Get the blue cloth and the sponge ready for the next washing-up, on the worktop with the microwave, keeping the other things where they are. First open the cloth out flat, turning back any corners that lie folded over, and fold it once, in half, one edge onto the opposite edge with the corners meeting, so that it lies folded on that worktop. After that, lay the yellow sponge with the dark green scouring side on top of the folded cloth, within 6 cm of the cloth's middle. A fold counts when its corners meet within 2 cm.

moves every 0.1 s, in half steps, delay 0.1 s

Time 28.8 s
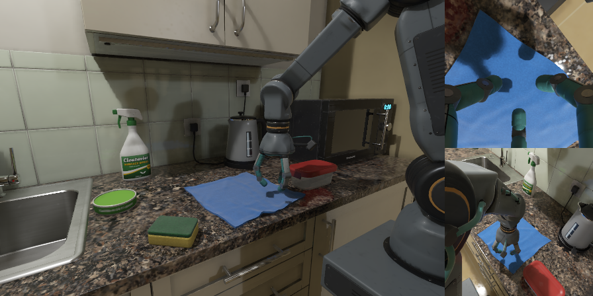C513 R538559394500600500422501438045t500470646i526515647m474515647e591448362

R495492466500548500500
R493492466500548500500
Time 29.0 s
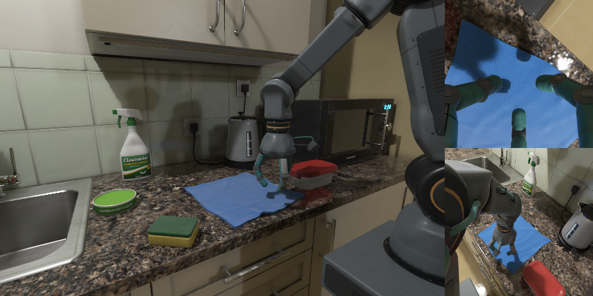C513 R537559392500600500416500446045t500470646i526515647m474515647e591448361

R493492464500546500500
R493492466500546500500
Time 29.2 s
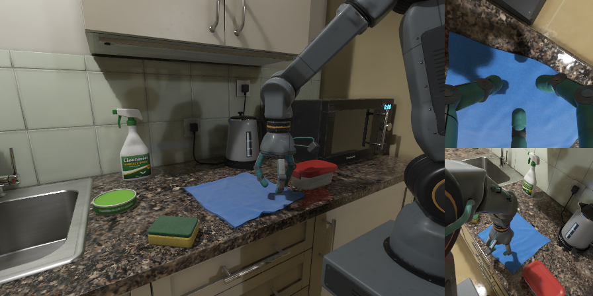C513 R537558389501600500409501459045t500470646i526515647m474515647e592447360

R495492466500544500500
R495492468498542502500
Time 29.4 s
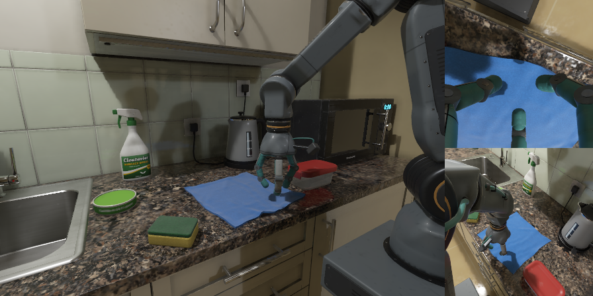C513 R536558386501600501404501471045t500470646i526515647m474515647e592447359

R497494474498534502500
R497496482498524500500
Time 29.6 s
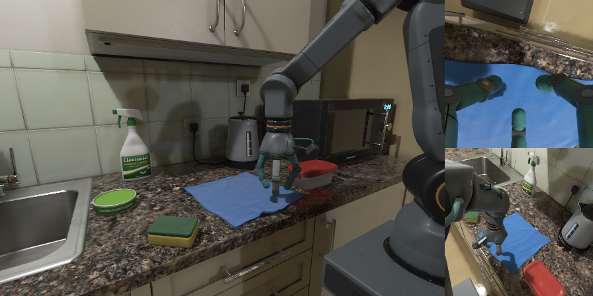C513 R536557383500600500401500483045t500470646i526515647m474515647e593447358

R498498490500514500500
hold
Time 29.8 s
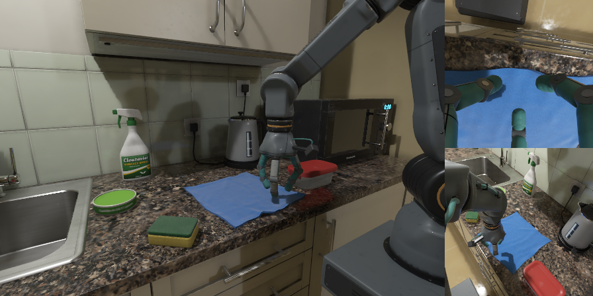C513 R535557381500600500401500490045t500470646i526515647m474515647e593447357

hold
hold
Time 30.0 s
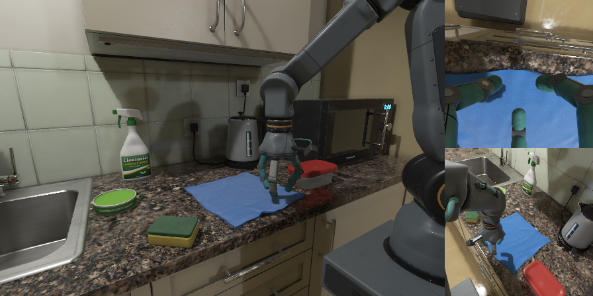C513 R535557381500600500400500492045t500470646i526515647m474515647e593447357

hold
R500516502
R500536502500502500500
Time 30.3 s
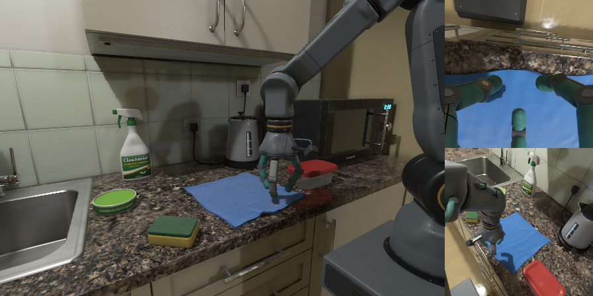C513 R535557381500600500400500492045t500470646i526515647m474515647e593447357

R498552502
R500558502
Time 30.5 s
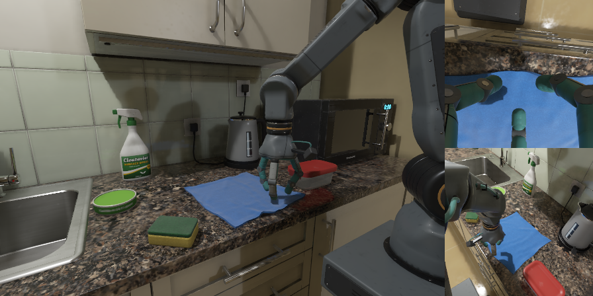C513 R535561381500600500400500492045t500470646i526515647m474515647e590448359

R500554500
R500544500
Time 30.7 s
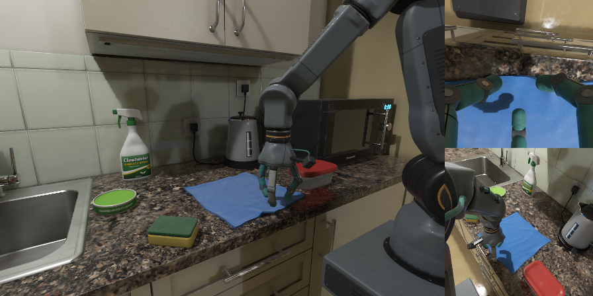C513 R535567381501600500400501493045t500470646i526515647m474515647e586449360

R500526500
hold
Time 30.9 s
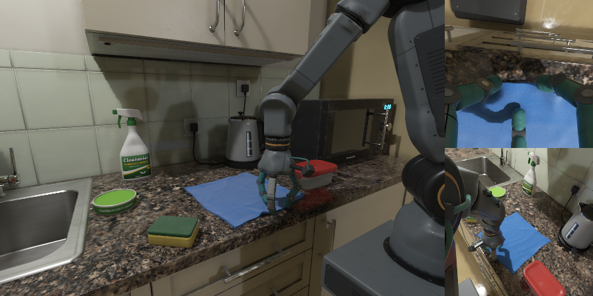C513 R534570381500600500400501493045t500470646i526515647m474515647e584450361

hold
hold
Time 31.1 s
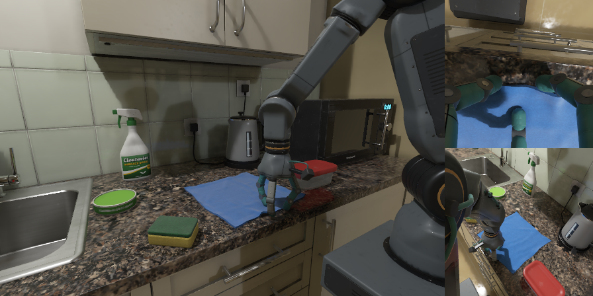C513 R534570381500600500400500492045t500470646i526515647m474515646e584450361

R502502500498502500500t500505500i496497500m504498500
hold
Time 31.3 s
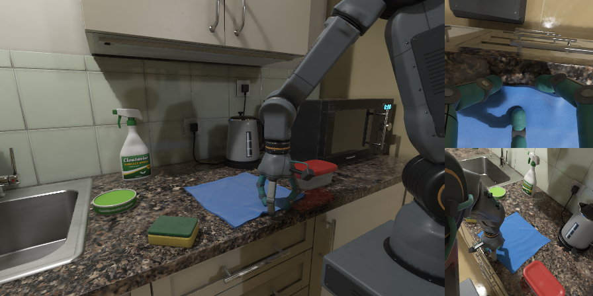C513 R534570381500600500400500493043t500471647i526515647m474515646e584450361

Rt500505500i496497500
R502500500t500505500i495498500m503498500
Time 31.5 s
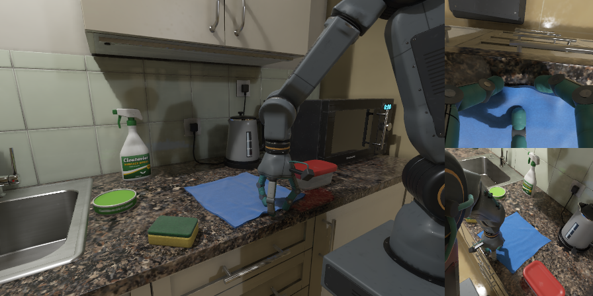C513 R534570381500600500400500493037t500474647i523513647m476514646e584450361

Rt500505500i495498500m503498501
Rt500505500i495498500m503498501
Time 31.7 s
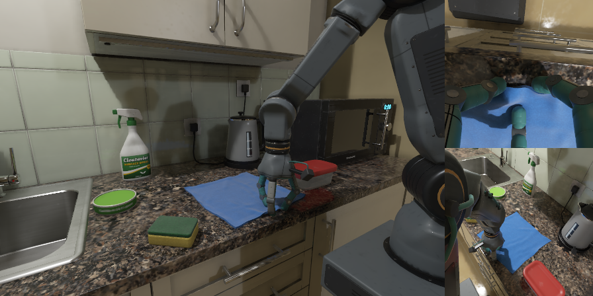C513 R534570381500600500400500493032t500478647i520512647m478513646e584450361

Rt500505500i495497500m503498501
Rt500505500i495497500m504498500
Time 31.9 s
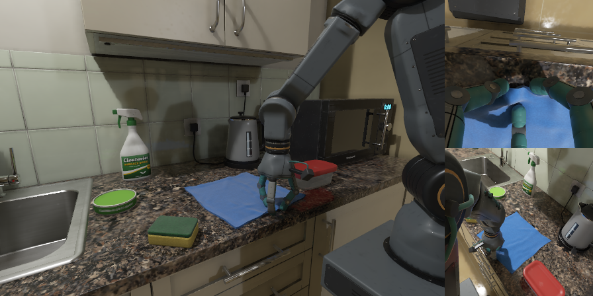C513 R534570381500600500400500493028t500480647i518511647m479512646e584450361

Rt500505500i495497500m504498500
Rt500505500i495497500m504498500
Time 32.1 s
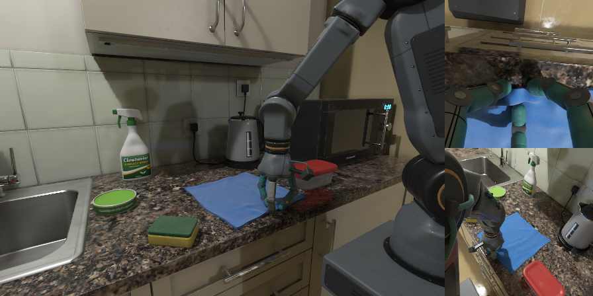C513 R534570381500600500400500493022t500483647i516509647m481511646e584450361

Rt500505500i495497500m504498500
Rt500505500i495497499m504498500
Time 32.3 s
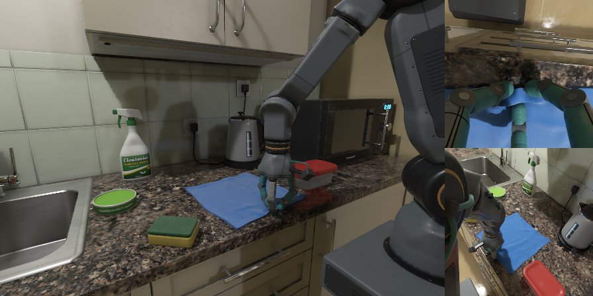C513 R534570381500600500400500493015t500487647i512507647m484509646e584450361

Rt500505500i495497499m503498500
Rt500505500i495497500m503498501
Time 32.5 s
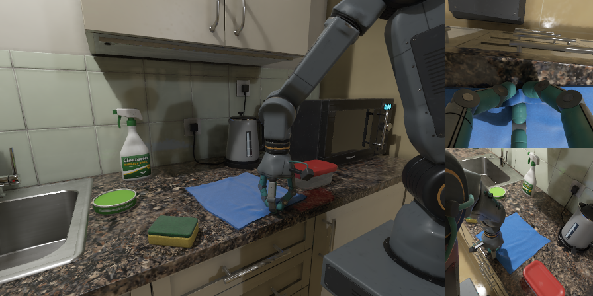C513 R534570381500600500400500493011t500489647i510506647m485509646e584450361

Rt500505500m499501501
Rt500506499i495496499
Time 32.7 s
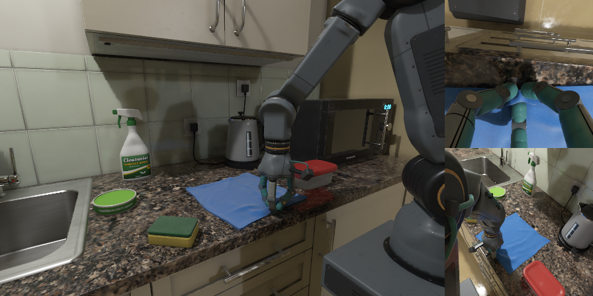C513 R534570381500600500400500493009t500490648i509506648m486508647e584450361

Rt500508499i493495499m498501500
Rt500508496i491494495m506496497
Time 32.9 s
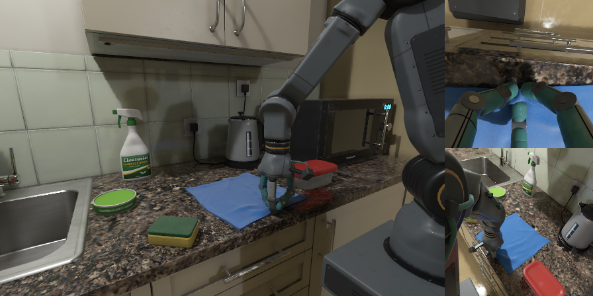C513 R534570381500600500400500493008t500491648i509506648m486509647e584450361

Rt500518489i478486484m520488489
Rt500528481i467480471m531482478
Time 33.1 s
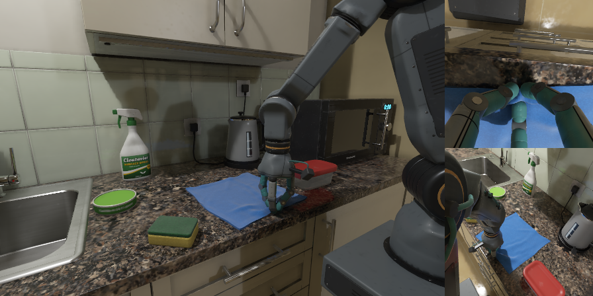C513 R535570381500600500400500493007t500491649i508506649m487508646e584450361

R502498502t500530478i465478467m532481474
R498486508t500530479
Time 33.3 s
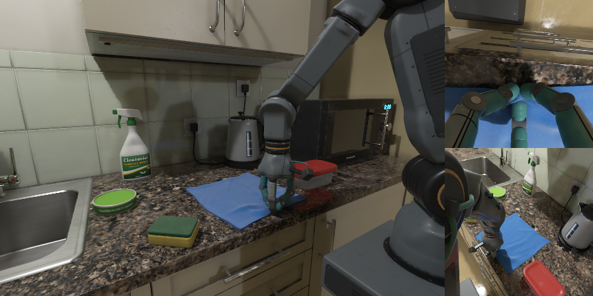C513 R535570381500600500400500493004t500492648i507505647m489507645e584450361

R491470518i466479468m530482475
R483450528
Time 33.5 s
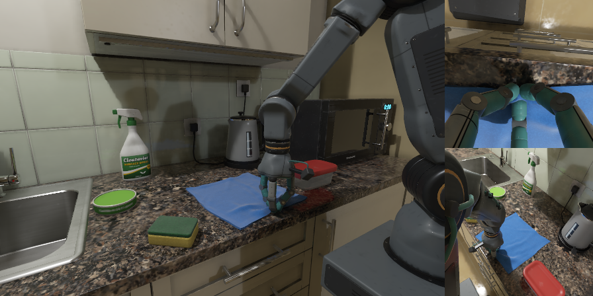C513 R534569382500600500400500493003t500492648i507505647m490507645e585449361

R477434537
R471430547
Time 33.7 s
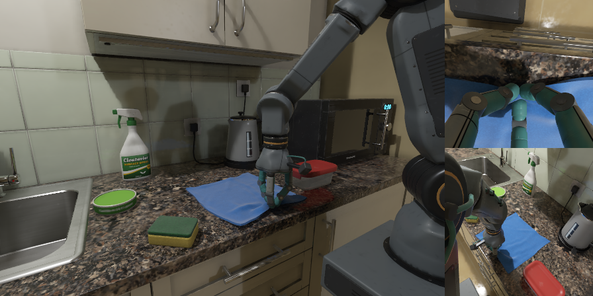C513 R532563385500600499400500493003t500492648i507505647m490507645e586449361

R466432553
R464438559
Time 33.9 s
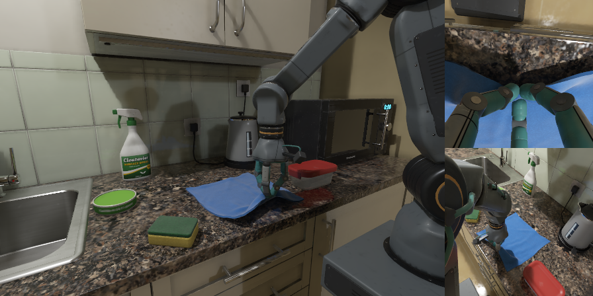C513 R530559388500600499400500493003t500492648i507505647m490507645e587449362

R460444563
R458452567
